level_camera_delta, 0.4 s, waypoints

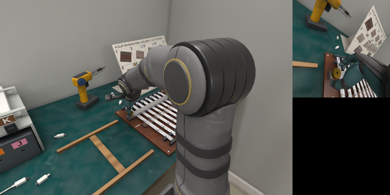R -63 402 548, 0 100 0, -7 0 100, 46, tips 13 10 104, 18 69 105, 4 69 105. Base. Camera 450, 1 52 85, 100 -2 0

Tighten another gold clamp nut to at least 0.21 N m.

R501500500501446499501t500500500i500500500m500501500
